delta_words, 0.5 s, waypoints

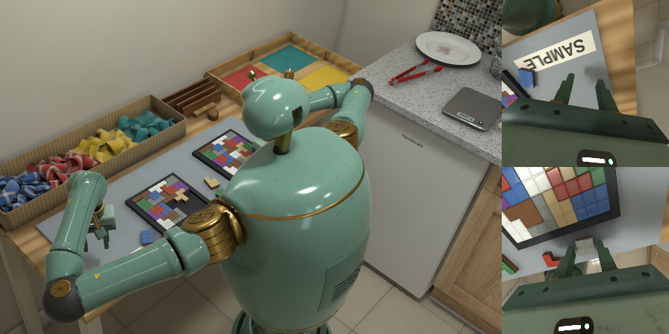R 154 1180 1330, 0 100 -1, 73 0 68, 40. L -304 1133 925, 0 100 0, -96 0 -26, 41. Base. Camera 1215, 6 67 74, 100 -9 0

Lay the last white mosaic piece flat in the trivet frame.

R down 5 tipaway 0 L right 0 B500500500
